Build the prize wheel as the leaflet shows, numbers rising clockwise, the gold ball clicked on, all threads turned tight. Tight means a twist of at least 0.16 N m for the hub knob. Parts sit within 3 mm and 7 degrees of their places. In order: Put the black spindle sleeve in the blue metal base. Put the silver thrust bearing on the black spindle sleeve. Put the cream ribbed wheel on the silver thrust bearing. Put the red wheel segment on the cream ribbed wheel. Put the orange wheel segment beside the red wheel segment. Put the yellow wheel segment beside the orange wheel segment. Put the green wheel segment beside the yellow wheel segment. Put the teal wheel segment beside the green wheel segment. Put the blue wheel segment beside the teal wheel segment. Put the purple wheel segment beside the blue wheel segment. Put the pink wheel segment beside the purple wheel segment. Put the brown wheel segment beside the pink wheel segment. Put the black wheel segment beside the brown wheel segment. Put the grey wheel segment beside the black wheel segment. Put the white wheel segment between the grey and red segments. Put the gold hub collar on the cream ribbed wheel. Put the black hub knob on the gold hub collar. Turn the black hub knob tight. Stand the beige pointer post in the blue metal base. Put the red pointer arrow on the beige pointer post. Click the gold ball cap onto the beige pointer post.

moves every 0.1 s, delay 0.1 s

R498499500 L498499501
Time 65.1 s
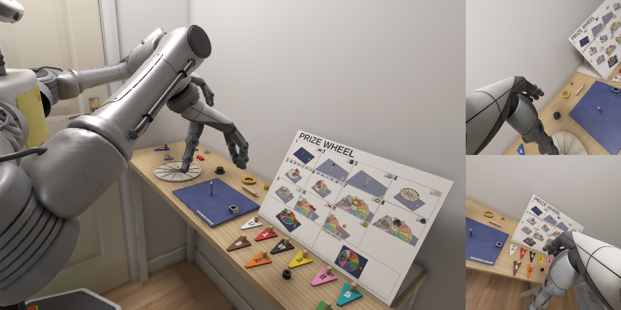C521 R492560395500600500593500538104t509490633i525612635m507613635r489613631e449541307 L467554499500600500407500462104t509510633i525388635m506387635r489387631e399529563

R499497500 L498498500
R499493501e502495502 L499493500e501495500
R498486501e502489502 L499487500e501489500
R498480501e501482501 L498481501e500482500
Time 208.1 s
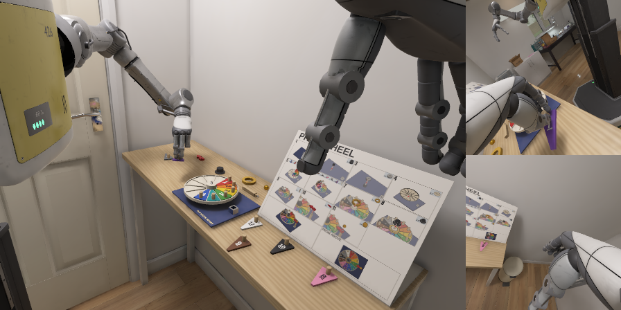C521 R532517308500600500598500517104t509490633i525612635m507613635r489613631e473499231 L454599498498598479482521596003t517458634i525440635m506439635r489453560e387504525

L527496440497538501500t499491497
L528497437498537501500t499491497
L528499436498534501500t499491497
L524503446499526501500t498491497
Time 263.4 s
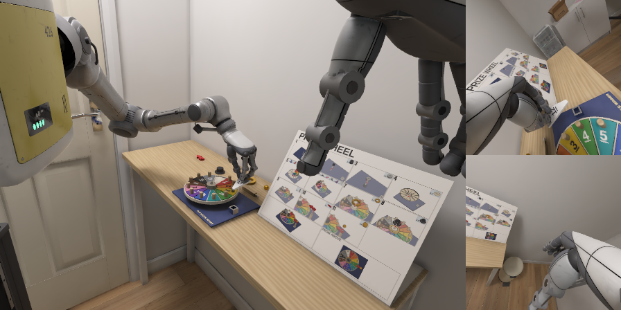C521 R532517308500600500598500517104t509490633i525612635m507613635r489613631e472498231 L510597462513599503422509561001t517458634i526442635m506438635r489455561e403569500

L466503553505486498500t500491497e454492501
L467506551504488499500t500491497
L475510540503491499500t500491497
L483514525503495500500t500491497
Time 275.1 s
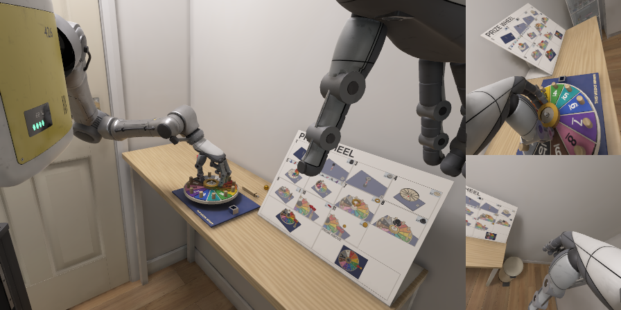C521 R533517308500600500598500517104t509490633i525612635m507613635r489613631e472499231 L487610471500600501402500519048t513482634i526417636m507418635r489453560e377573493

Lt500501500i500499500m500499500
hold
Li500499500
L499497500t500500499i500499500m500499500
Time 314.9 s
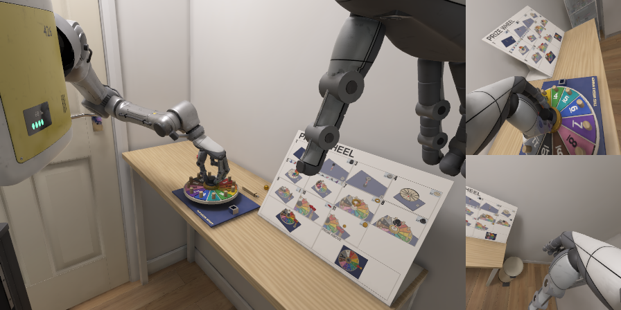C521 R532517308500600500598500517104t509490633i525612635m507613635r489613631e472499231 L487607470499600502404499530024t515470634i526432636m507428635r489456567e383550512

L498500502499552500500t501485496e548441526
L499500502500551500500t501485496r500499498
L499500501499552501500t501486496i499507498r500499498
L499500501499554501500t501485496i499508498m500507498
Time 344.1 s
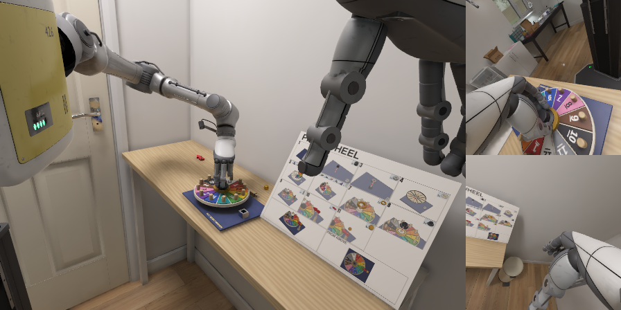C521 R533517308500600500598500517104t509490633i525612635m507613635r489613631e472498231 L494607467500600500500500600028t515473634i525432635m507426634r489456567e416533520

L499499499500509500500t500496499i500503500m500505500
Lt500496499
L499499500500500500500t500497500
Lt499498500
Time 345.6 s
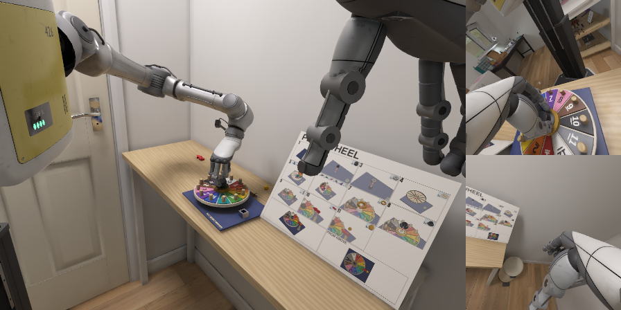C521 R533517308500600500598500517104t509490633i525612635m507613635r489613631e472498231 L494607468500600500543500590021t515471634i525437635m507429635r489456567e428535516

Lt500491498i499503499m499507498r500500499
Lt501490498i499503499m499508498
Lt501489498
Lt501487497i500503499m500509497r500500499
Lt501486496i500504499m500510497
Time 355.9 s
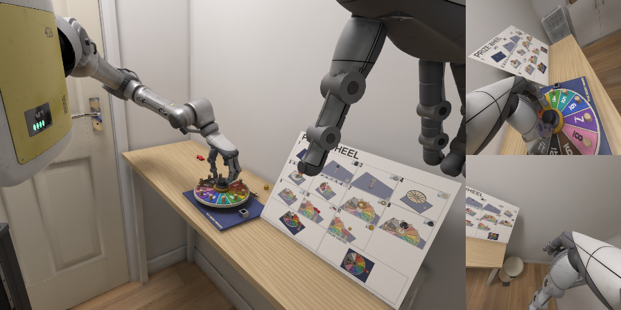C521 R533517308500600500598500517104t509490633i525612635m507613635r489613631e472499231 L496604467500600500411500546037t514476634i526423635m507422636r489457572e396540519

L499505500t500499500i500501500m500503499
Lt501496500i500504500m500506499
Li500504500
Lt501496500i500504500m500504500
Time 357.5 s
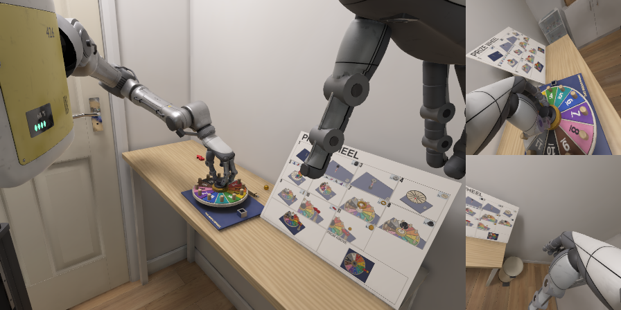C521 R533517308500600500598500517104t509490633i525612635m507613635r489613631e472499231 L492606469501600500413501549021t517462632i526426636m506423636r489457566e392537520

L485501507501502502500t501479491i497519494
L486501506501502502500t501479491i497520494m500521492r500499498
L488501505500502502500t502478490r500499498
L489501505500502502500t502477490i497521494m500522492
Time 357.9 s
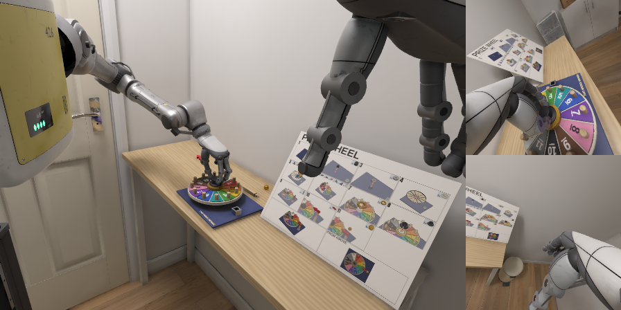C521 R533517308500600500598500517104t509490633i525612635m507613635r489613631e472499231 L488606471502600500414501552021t517462632i526426636m506423636r489456563e389533521

L490501504t502476489i497522493r500499498
L493501502t502476490m500524491r500499499
L497501501t501481492i498518495m500518494
Lt500493498i499506499m500506499
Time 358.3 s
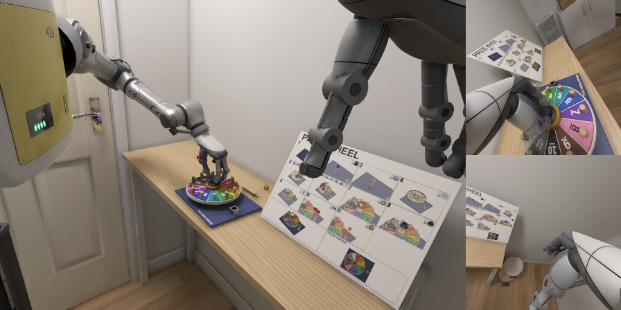C521 R533517308500600500598500517104t509490633i525612635m507613635r489613631e472499231 L487606471502600500415502553021t517461632i526426636m506423636r489454561e389531521

L497501501t500499500i500499500m500499500r500501501
Lt500500499i499498500m500499500
Lt500501500m500499500
Li499500500m500499500
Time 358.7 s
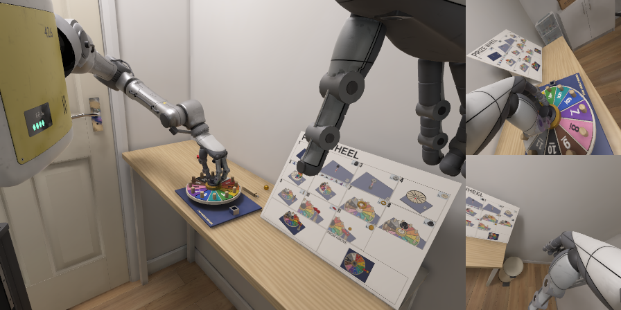C521 R532517308500600500598500517104t509490633i525612635m507613635r489613631e472499231 L487606472501600500415501553024t517462632i527422637m506421637r489455562e389531521

Lt499503500i500498500m500497500
L499497500t498510501i500496499m501494499r500501503
L499493500t498512501r500501506
L500487500t498510502i499499499m501499499r500501506
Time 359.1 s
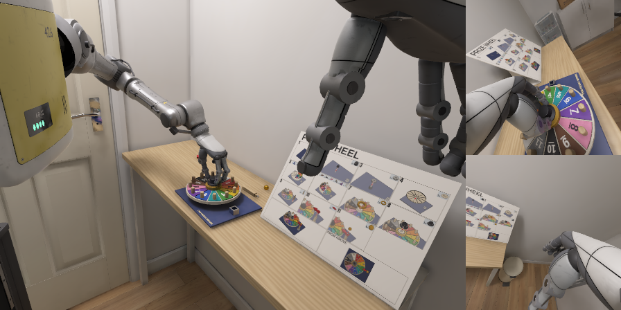C521 R532517308500600500598500517104t509490633i525612635m507613635r489613631e472499231 L486606472500600500415500553031t516466632i526420636m506417636r489455562e389530521

L500483499500501500500t499506501i499501500m500503500r500501505
L500483499i500502500m500504500r500500504e502492502
L499486499t500502500i500502500m500504500e499493502
L499492499m500503500
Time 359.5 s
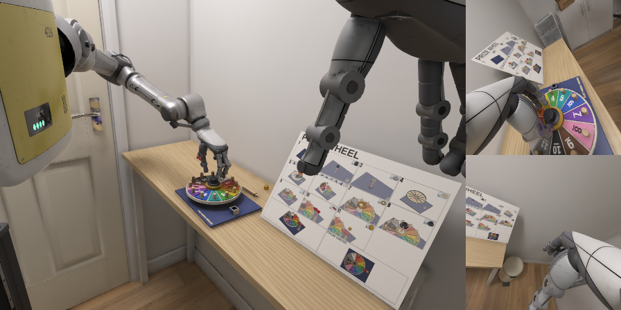C521 R533517308500600500598500517104t509490633i525612635m507613635r489613631e472499231 L487600472500600500416500554041t514476634i525420636m507418636r489457570e390526523

hold
hold
hold
L499499500
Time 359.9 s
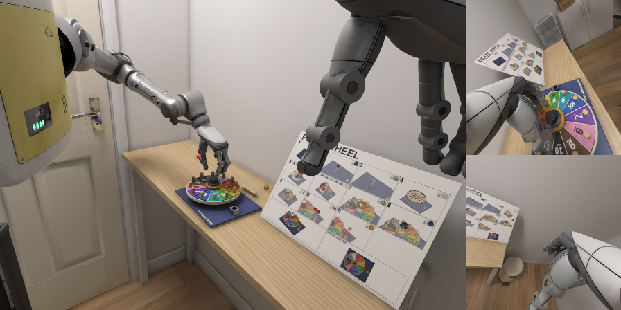C521 R533517308500600500598500517104t509490633i525612635m507613635r489613631e472499231 L487598471500600500416500554040t514477634i526421636m507421636r489456571e390525523

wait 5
Lt499504501i499495501m500505497
Lt498513502i497484502m499519486
Lt496524501i495474501m499531465
Lt496527498i493474497m500525455
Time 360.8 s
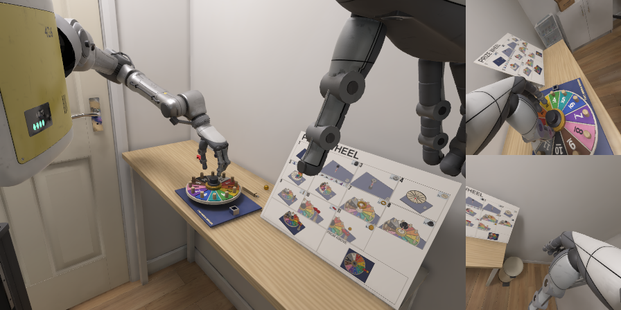C521 R532517308500600500598500517104t509490633i525612635m507613635r489613631e472499231 L487598472500600500416500554048t512486636i524410638m506434626r489456571e390525523

Lt497520497i494484496m501512462
Lm501503483
Li498495498m501501494
Lm500499497
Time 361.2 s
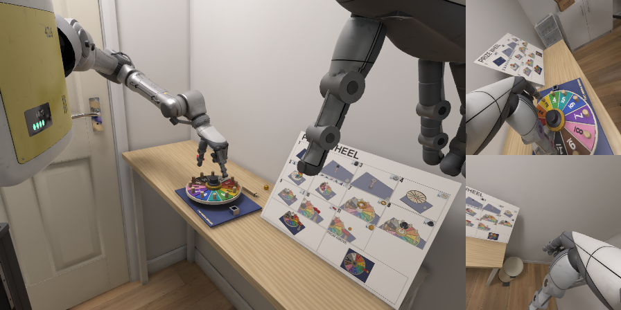C521 R532517308500600500598500517104t509490633i525612635m507613635r489613631e472499231 L487598472500600500416500554071t509510633i517393636m507454583r489456571e390525523

L499499500t501496501i500498500m500499497
L499495500t501492501i500502500
L499491500t502490501i500506500
L502485500501499499500t502490500i500509500
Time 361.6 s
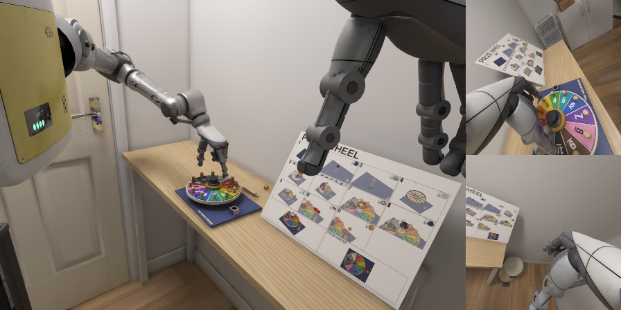C521 R533517308500600500598500517104t509490633i525612635m507613635r489613631e472499231 L487597472500600500416500554065t510504634i517394636m507453580r489456571e390524523

L507482501502496499500t502490500i500510500
L520484503505487498500t502490500i500510500
L533490506510478496500t502490500i500511500
L539495507513472496500t502490500i500510500
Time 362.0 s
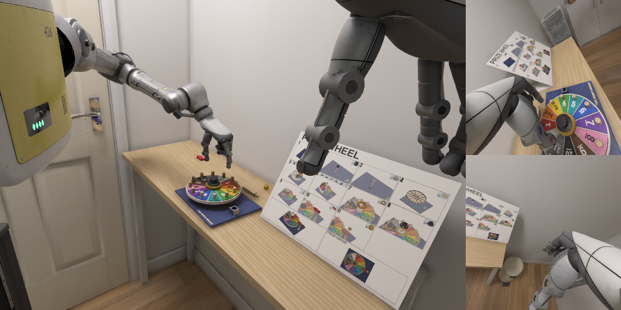C521 R532517308500600500598500517104t509490633i525612635m507613635r489613631e472499231 L495591473502600508408499539043t512490634i517408636m507453580r489456571e394531521

L539498506515469496500t502490500i500510500
L538499505516468498500t502490500i500510500
L536501504516467499500t501492500i499511500
L535505504516468501500t501493500i499506500
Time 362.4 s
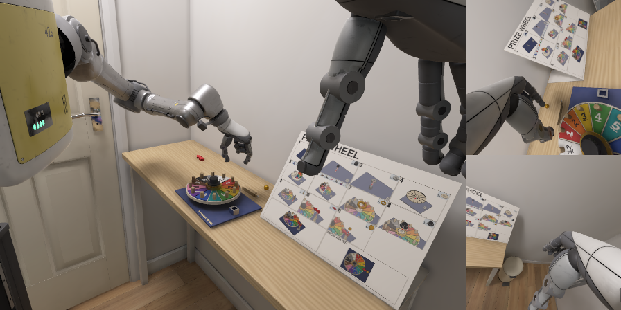C521 R533517308500600500598500517104t509490633i525612635m507613635r489613631e472499231 L509591476499597526400499500027t514479634i517420636m507453580r489456571e408550514

L534512504516468503500t500497500i500503499
L531522504516468506500t500493499i501512498m500500499r500500499
L527530503515469507500t500501500i500503500m500500501r500501500
L518533501512475506500t500498500
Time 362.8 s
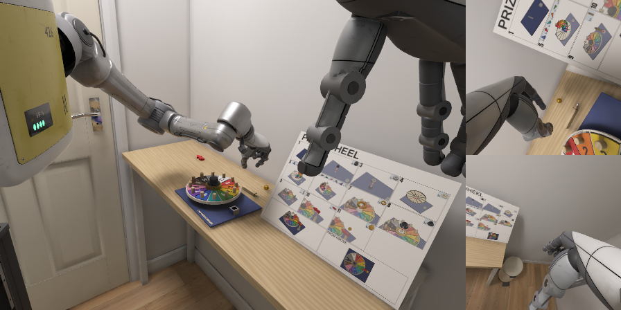C521 R533517308500600500598500517104t509490633i525612635m507613635r489613631e472498231 L522597478479589541410499456015t515473634i517429635m507453579r489456571e434563497

L509532500508483505500m500500501r500500501e529510471
L502527500505491503500e514506484
L499518501
L498511501
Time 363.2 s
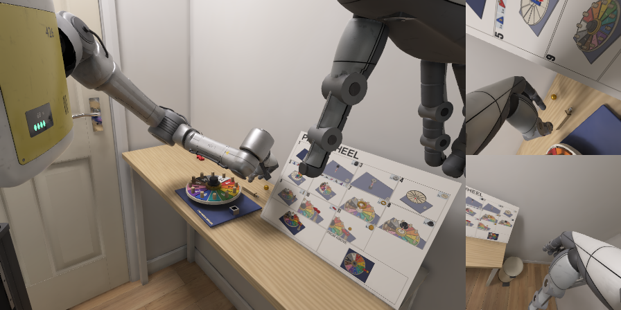C521 R533517308500600500598500517104t509490633i525612635m507613635r489613631e472498231 L526609478464583544422500437016t515473634i516427636m507453581r489457571e446568484

L498506501
hold
L500500500
hold
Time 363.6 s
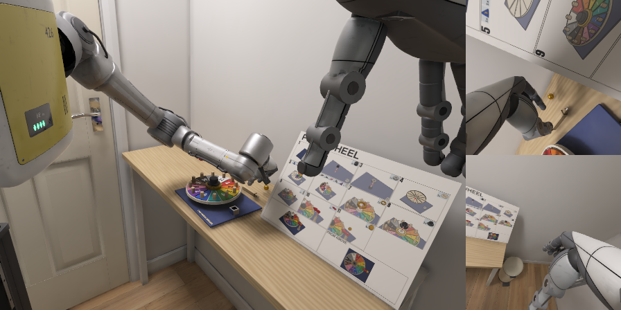C521 R533517308500600500598500517104t509490633i525612635m507613635r489613631e472499231 L525612478465583544422500437016t515472634i516427636m507453581r489456572e446569483

hold
hold
L499508501
L499516500499501499500
L498521500
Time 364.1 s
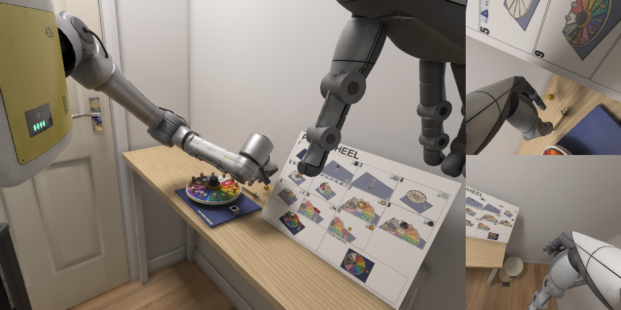C521 R533517308500600500598500517104t509490633i525612635m507613635r489613631e472499231 L526613478465583544422500437016t515472634i516427636m507453581r489456572e446569483

L498521500t500498500i500503500
L498518500t501495500i500506500
L499511500
L499505501t501496500i501506500
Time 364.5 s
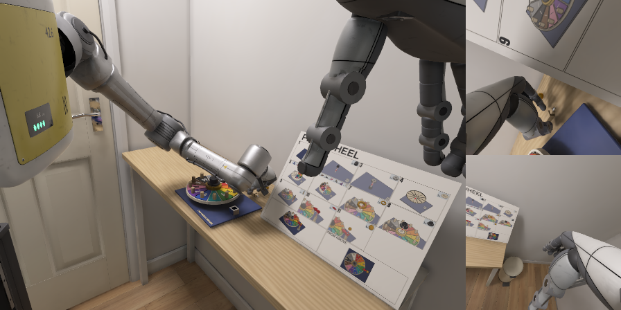C521 R533517308500600500598500517104t509490633i525612635m507613635r489613631e472499231 L525621478466583544422500438013t515470634i516429636m507453581r489456572e444572481

Lt501497500i501506500
L499499501500500500500t501497500i501506500
Lt501497500i501507499
Lt501496500i501507499
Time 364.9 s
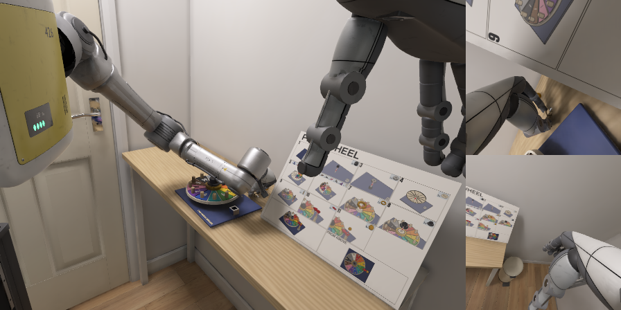C521 R533517308500600500598500517104t509490633i525612635m507613635r489613631e472499231 L525623478466583544422500438005t516466634i517436636m507453581r489456572e444572481

L499500500t500496499i501507498m500500499
Lt501485495i502516494m500500497r500500497
Lt503475490i505525488m500500496
L499499501t502476491i504523490r500500497
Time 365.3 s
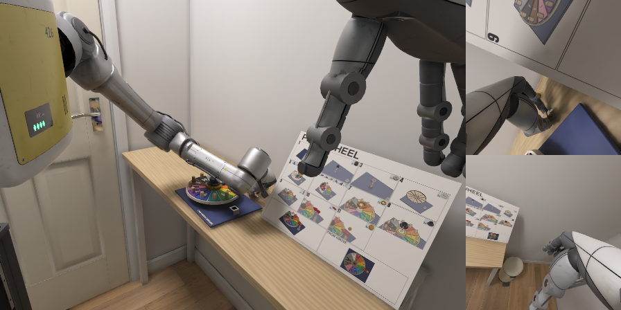C521 R533517308500600500598500517104t509490633i525612635m507613635r489613631e472499231 L525623478465583544422500438002t516464634i517440636m507453579r489456570e444572481

L499496501t501486495i503514494m500500497r500500497
L499490500t501489497i502512496m500500497r500500497
L498479500496500498500t500489497m500500497r500500497
L497467501491499495500t501489497m500500497r500499497e494492513
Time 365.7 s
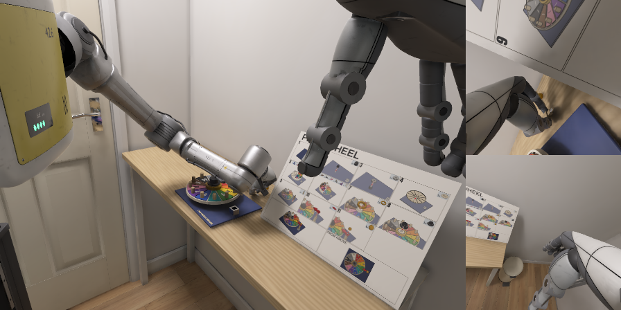C521 R533517308500600500598500517104t509490633i525612635m507613635r489613631e472499231 L525619478466584542422500438002t516464634i518439636m507453574r489456566e444572482

L495455499482497489500t501487496i502513495m500500497r500499497e485492519
L492447496473496484500t502483494i503516493m500500497r500499497
L488448490468495482500t502481493i503519492m500500497r500499497
L485456483468495481500t502478492i503521491m500499497
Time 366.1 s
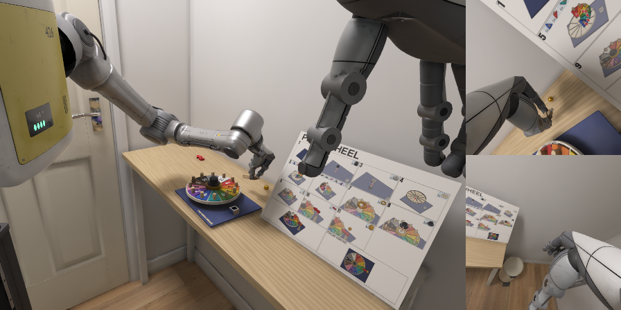C521 R533517308500600500598500517104t509490633i525612635m507613635r489613631e472498231 L524602475479597514424493436002t516464634i519440636m507453571r489455562e438570488

L482470474468495481500t503476491i504524489r500499498
L480484467468496480500t503474489i505526487m500499498r500499499e456527483
L477497461468496480500t503474489m500499499e447532473
L476506459469495480500t503474489
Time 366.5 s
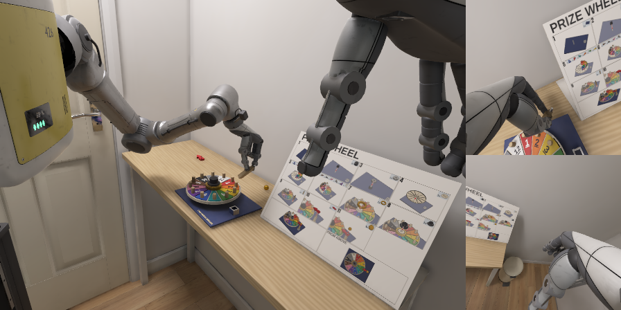C521 R533517308500600500598500517104t509490633i525612635m507613635r489613631e472499231 L517591462505594468424483437002t516464633i517440635m507452568r489454560e422578487

L478517463473496483500t503474490
L483524471479497487500t503474490
L490523483488498492500t503474490
L496517494495499496500t503474490
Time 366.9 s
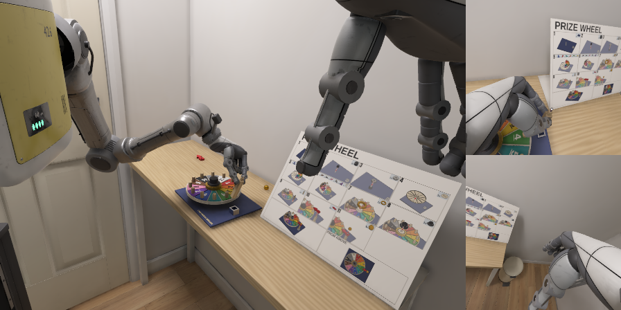C521 R532517308500600500598500517104t509490633i525612635m507613635r489613631e472499231 L510597447525574438423476441002t516464633i518440635m507451568r489454560e398590472

L499510499t502481493i503519492
L499506500t501489497i502511496m500500499
Lt501489497
Lt501489497
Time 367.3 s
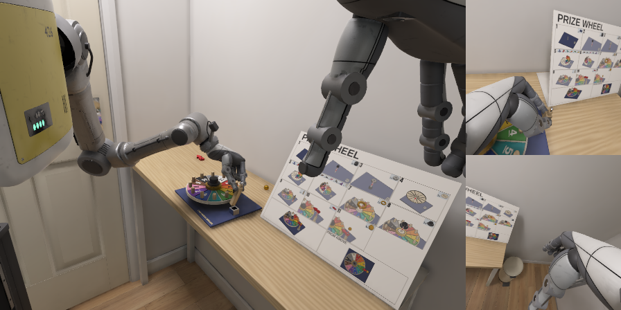C521 R533517308500600500598500517104t509490633i525612635m507613635r489613631e472499231 L509601446527572436423476441003t516464634i518439635m507451567r489454560e393591468

Lt501488497
hold
hold
L500503501502497501500
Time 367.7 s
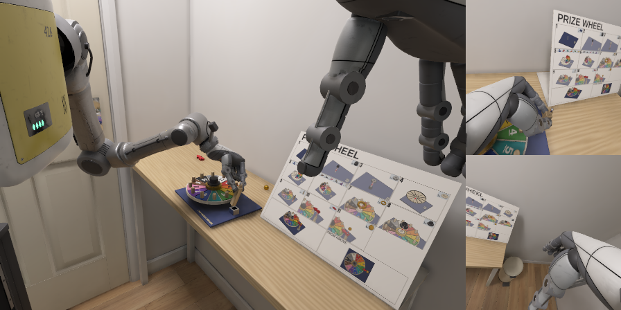C521 R533517308500600500598500517104t509490633i525612635m507613635r489613631e472499231 L509601446527572436423476441003t516465634i518439636m507451567r489454560e393592468

L501505502504495502500
L501506501504496502500
L500506500
L499505500
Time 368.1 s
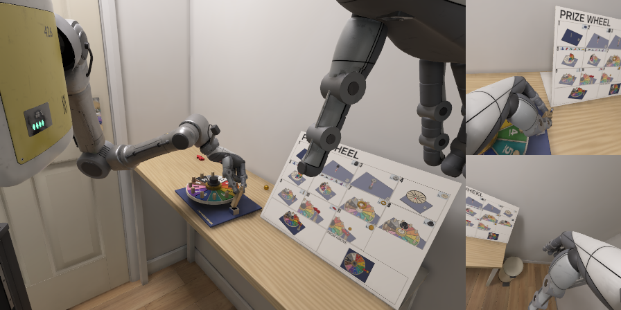C521 R533517308500600500598500517104t509490633i525612635m507613635r489613631e472499231 L510603447528576441426478436003t516464634i518439636m507451567r489454560e394593466

L499502501
L501501501
L504501500t502485495i501514495m500500501
L505501500t503482494i502517493
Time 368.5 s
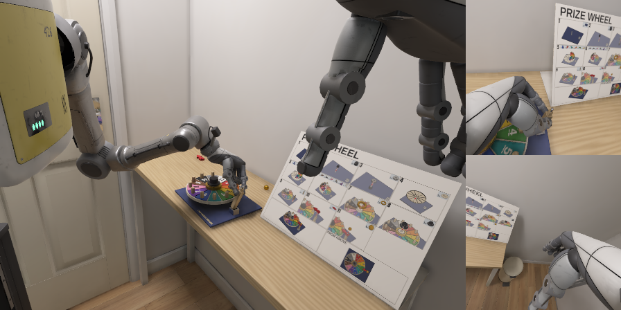C521 R532517308500600500598500517104t509490633i525612635m507613635r489613631e472499231 L511604447528576441427477436003t516464634i518439636m507451567r489454560e395593465

L503501500500500499500t503479493i503520492
L498501501499500493500t502482494i503518493
L492501501498500487500t502486495i502515494
L487502502498500483500t502484494i503518492
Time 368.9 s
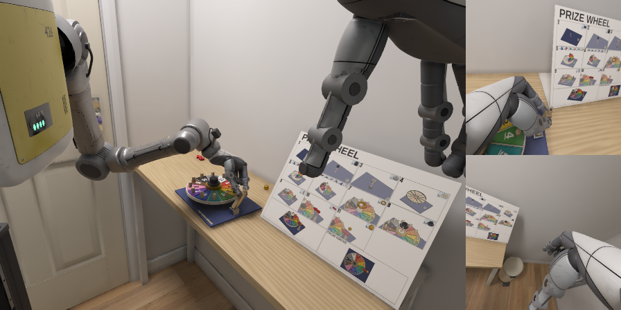C521 R533517308500600500598500517104t509490633i525612635m507613635r489613631e472499231 L511605446534572440425483437002t516463634i517439636m507451568r489454560e390593463

L486503502498499483500t503481493i504521491
L487505502498499484500t503478491i504522490
L488507502498500485500t504474490i505524489
L491508502499500491500t504473489i503526488
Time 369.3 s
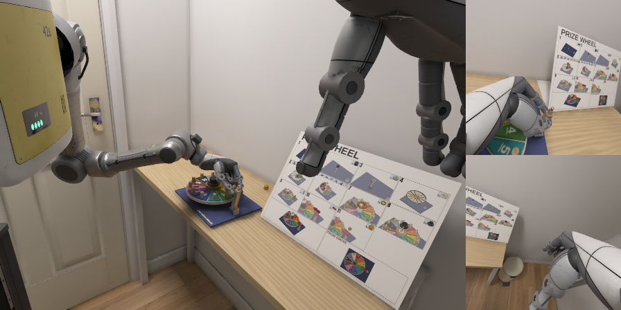C521 R532517308500600500598500517104t509490633i525612635m507613635r489613631e472499231 L508605447548562438423496437002t516464633i520440635m507451568r489454560e379593458

L494507502t504474490
L497504501500500499500t504474490
Lt504474490
Lt503475490
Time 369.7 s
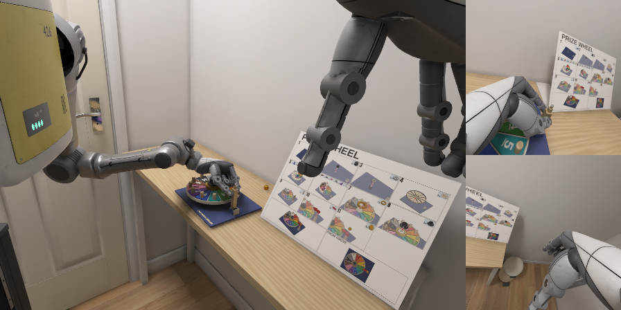C521 R532517308500600500598500517104t509490633i525612635m507613635r489613631e473499231 L506606447552558437423501437002t516463633i518439636m507451568r489454560e373593456

Lt503475490i504527487
Lt503475490
Lt504475490
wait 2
L498497501
L498492501
L499492501
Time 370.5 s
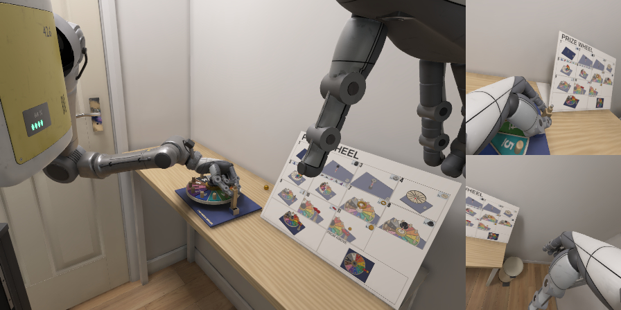C521 R532517308500600500598500517104t509490633i525612635m507613635r489613631e473499231 L506606447552558437423500437002t516463633i518439636m507451568r489454560e373593456

L499495501t503482494i502520492m500500499
Lt502490497i501512496
hold
hold
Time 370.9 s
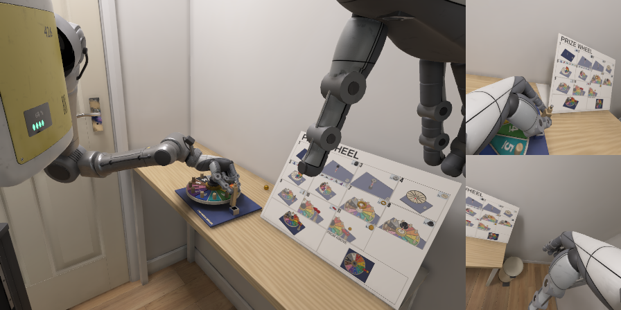C521 R533517308500600500598500517104t509490633i525612635m507613635r489613631e472499231 L506604447551558437423500437002t516464634i517439636m507451567r489454560e374593456

hold
hold
L501499499500499503500
L503499499500499508500
L506498499500499511500
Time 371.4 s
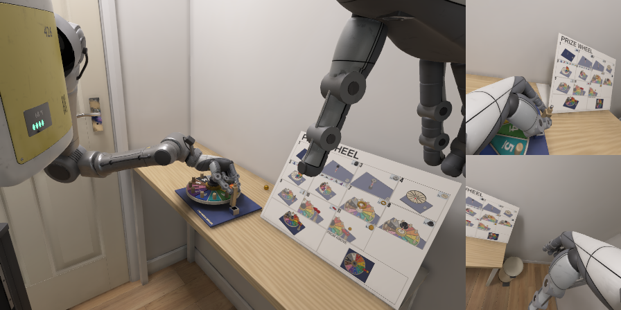C521 R532517308500600500598500517104t509490633i525612635m507613635r489613631e472499231 L506604447550560438423498436003t516464634i517439636m507451567r489454560e376593456

L507498499500498513500t502487496i502513495m500500501
L506498499500498513500t503484495i503516494
L505498499501499512500t503481494i503519492e525500513
L503498499501499509500t503483494i503517493
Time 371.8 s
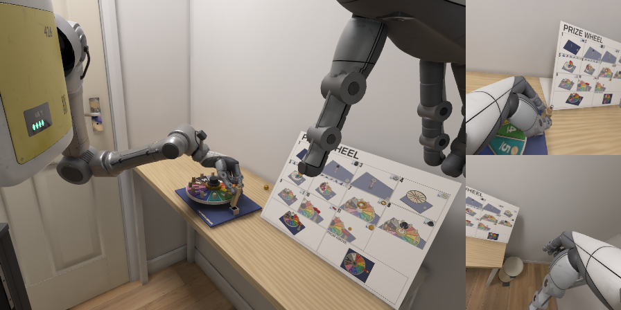C521 R533517308500600500598500517104t509490633i525612635m507613635r489613631e472499231 L509604447540569439426485434003t516464634i518439636m507451568r489454560e386594460

L501498500500499506500t503482493i503519492
L500499500500500503500t502489497i502511496m500500499
hold
hold
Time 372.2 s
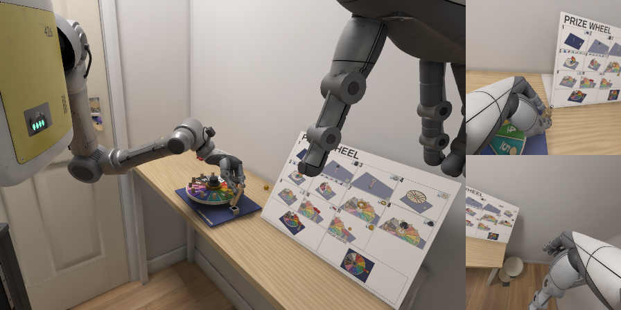C521 R533517308500600500598500517104t509490633i525612635m507613635r489613631e472499231 L509603446535572440428480433003t516464633i517439636m507451568r489454560e390594461

hold
hold
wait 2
L500502501499500501500
L501505501498500502500
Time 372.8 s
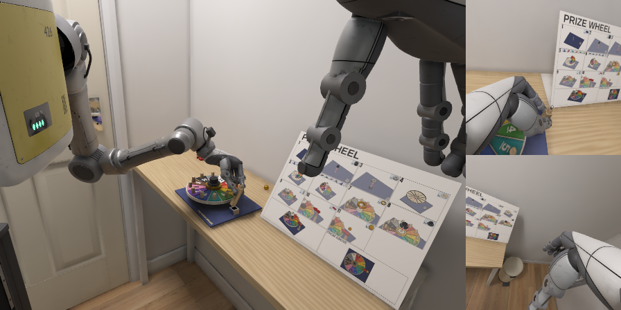C521 R533517308500600500598500517104t509490633i525612635m507613635r489613631e472499231 L510604446535572440428480434003t516464634i517439636m507451567r489454560e390594461

L501506501
L499506501
L499504501
L500502501
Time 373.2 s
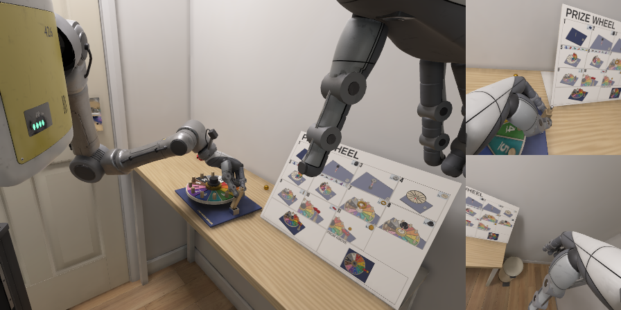C521 R533517308500600500598500517104t509490633i525612635m507613635r489613631e472499231 L510606446534572439428478434003t516464634i517439636m507451567r489454560e390594461

L502502500t503486495i502513495m500500501
L503502500t503483495i503515494
L504501500t503481493i503518492
L503501501500499499500t504479492i504521491
